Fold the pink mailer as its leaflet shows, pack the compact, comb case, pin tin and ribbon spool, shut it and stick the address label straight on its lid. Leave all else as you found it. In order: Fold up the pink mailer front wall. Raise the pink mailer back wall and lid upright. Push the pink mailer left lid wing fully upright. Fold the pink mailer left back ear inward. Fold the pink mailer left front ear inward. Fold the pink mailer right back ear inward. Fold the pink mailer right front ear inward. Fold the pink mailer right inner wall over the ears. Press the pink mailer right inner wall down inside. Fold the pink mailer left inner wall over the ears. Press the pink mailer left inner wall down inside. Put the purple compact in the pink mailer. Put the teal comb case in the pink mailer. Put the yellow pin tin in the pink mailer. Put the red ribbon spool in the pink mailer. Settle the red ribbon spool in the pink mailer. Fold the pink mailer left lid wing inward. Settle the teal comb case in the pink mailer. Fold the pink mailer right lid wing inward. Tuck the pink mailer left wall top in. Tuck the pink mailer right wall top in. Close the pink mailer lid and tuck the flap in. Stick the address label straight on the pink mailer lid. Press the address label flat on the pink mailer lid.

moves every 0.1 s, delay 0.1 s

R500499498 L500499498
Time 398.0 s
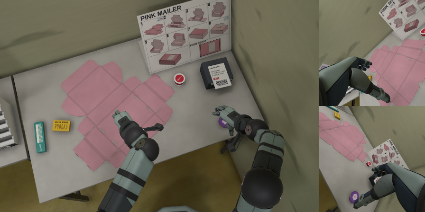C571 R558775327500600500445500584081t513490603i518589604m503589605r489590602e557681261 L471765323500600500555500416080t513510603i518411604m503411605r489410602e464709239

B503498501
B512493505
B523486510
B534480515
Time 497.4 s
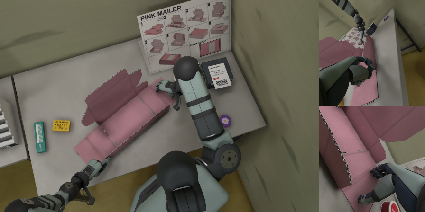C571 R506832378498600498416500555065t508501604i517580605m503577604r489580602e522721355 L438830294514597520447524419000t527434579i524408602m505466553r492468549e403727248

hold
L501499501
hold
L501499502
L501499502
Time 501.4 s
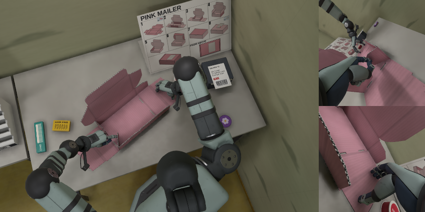C571 R506832378498600498416500555065t509501604i517580605m504577604r489580602e522721355 L439827320512599510422515439000t527434579i524407602m505466553r492468549e415726267

L481497482502487496500i501499499
L486492482502487498500i500501500
L493486487500486500500
L499482492498485501500
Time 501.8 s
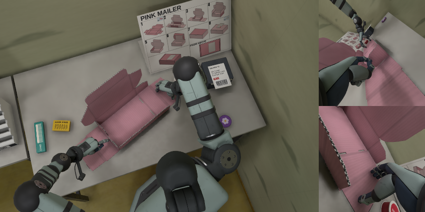C571 R506832378499600498416500555065t508501604i517580605m503577604r489580602e522721355 L432824313513598515436520426000t527434579i524407602m505466553r492468549e410722258

L501479494498484502500
L501479495498485502500
L501487497499491501500
hold
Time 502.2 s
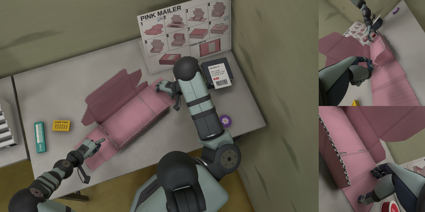C571 R506832378498600498416500555065t508501604i517580605m503577604r489580602e522721355 L432816311508599515451517414000t527434579i524407602m505466553r492468549e413713253

hold
hold
hold
hold
L509495509498497501500
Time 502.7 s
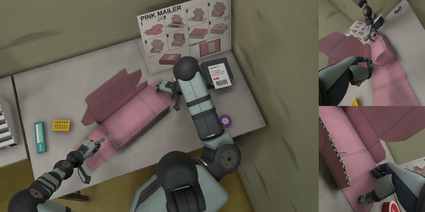C571 R506832378498600498416500555065t508501604i517580605m503577604r489580602e522721355 L432816311508599515452517414000t527434579i524407602m505466553r492468549e412713253

L517491517497493501500
L521488521497492502500
L520489521497492502500
L520488520496492502500
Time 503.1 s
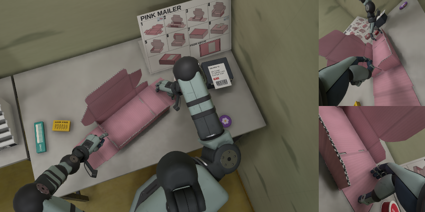C571 R506832378498600498416500555065t508501604i517580605m503577604r489580602e522721355 L438813318505599512459513410000t527434579i524407602m505466553r492468549e421707259

L519489518496492501500
L512493512498495501500
hold
hold
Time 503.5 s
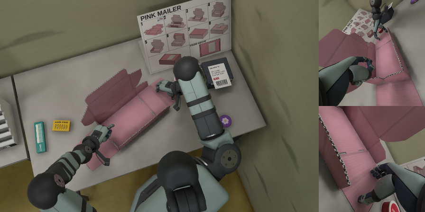C571 R506832378498600498416500555065t509501604i517580605m503577604r489580602e522721355 L444809323502600508467508406000t527434579i524407602m505466553r492468549e428703263

L500500500
hold
Lt500506507i499501501m500501504r500500501
Lt498524521i497502502m500500519r500503512
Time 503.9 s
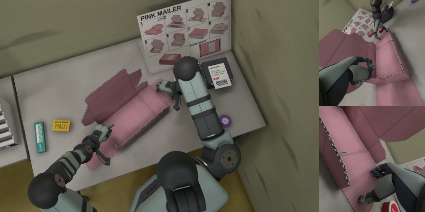C571 R506832378498600498416500555065t509501604i517580605m503577604r489580602e522721355 L444809323503600508467508406000t527435581i524407602m505467554r492468549e428703263

Lt492548526i495503502m499478544r499492538
Lt487565516i495503501m499450545r498460551
Lt488549506m499452529r498446538
Lt492532497i498501500m500469507r499451513
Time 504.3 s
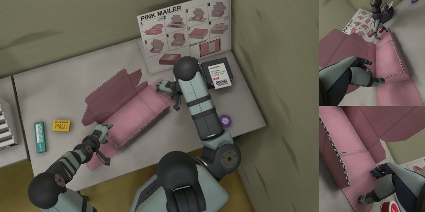C571 R506832378498600498416500555065t509501604i517580605m503577604r489580602e522721355 L444809323503600508467508406065t516497607i518411604m504427605r490437603e428703263

Lm500484500
Lr500489498
hold
L503501503500499500500t500497501i500507502m500503500r500502500
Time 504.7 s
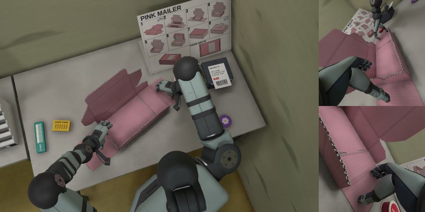C571 R506832378498600498416500555065t509501604i517580605m503577604r489580602e522721355 L444809323503600508467508406080t513510603i517411604m504411606r490411602e428703263

L508502510499497500500t500493501i500511502m500508500r500506500
L514503516498496500500t500490501i500513501m500510500r500509500
L517502518498496501500t500489500i500512500m500511500r500510500
L517502518498495501500t500490500i500510500m500511500r500511500
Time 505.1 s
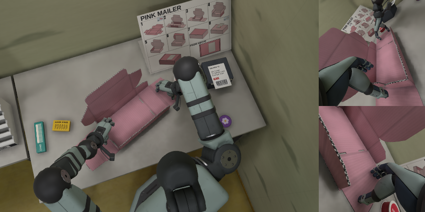C571 R506832378498600498416500555065t509501604i517580605m503577604r489580602e522721355 L449810329502600506472506404063t513500605i517426605m504422606r490420602e433704268

L516502518498495500500t500490500i500504500m500510500r500511500
L515503518499495500500t500495500i500503500m500504500r500504500
L515504518499495501500t500496500m500503500r500504500
L515506516499495501500t500496500i500503500
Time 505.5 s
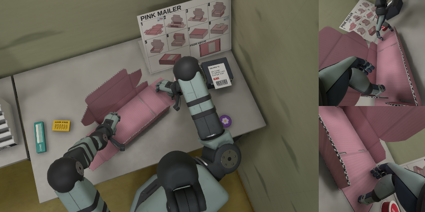C571 R506832378498600498416500555065t509501604i517580605m503577604r489580602e522721355 L455811336501600504479504402048t513491605i517431606m504431606r490429602e440705274

L511513512499496500500t500501500i501500500m500501500r500500499
L507519507499497500500t499500500i500499500r500501500
L503523504t499500500i500499500
L501524502500499500500t500499500r500501500e490522509
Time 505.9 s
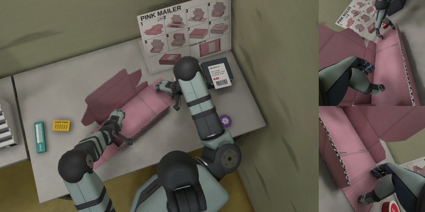C571 R506832378498600498416500555065t509501604i517580605m503577604r489580602e522721355 L459819340501600503484503401046t512490605i518431606m504432606r490431602e443711280

L499523501e484524506
L499523500
L499523501
L500520501
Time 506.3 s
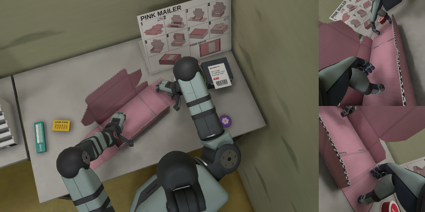C571 R506832378498600498416500555065t509500604i517580605m503577604r489580602e522721355 L458829340501600503484503401045t512490605i518432606m504432606r490431602e439720283

L500511501
L500503500
hold
hold
L501501500
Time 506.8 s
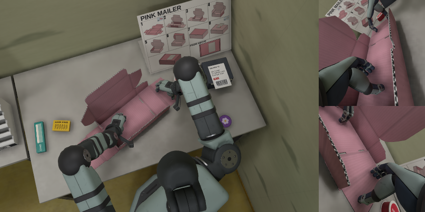C571 R506832378498600498416500555065t509500604i517580605m503577604r489580602e522721355 L458832340501600503484503401045t512490605i518432606m504432606r490431602e438722284

L501504500
L500506500
L500508500
L500509500
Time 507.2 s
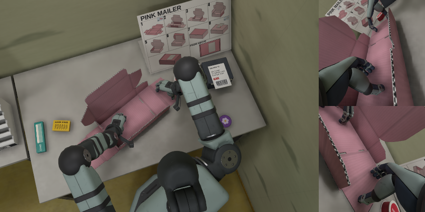C571 R506832378498600498416500555065t509501604i517580605m503577605r489580602e522721355 L458832340501600503484503401047t513491604i518432606m504432606r490431602e438723285

L500509499t500498500
Lt500497500
L500510499
Lt500496501
hold
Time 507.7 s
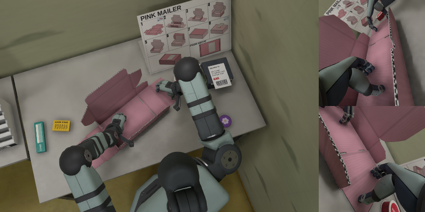C571 R506832378498600498416500555065t509501604i517580605m503578605r489580602e522721355 L458832341501600502484502401047t513492604i518432606m504432606r490431602e439723285

L500509498t500495501
hold
Lt500494500
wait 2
R501495500
R502489499500499501500 Lt500494500
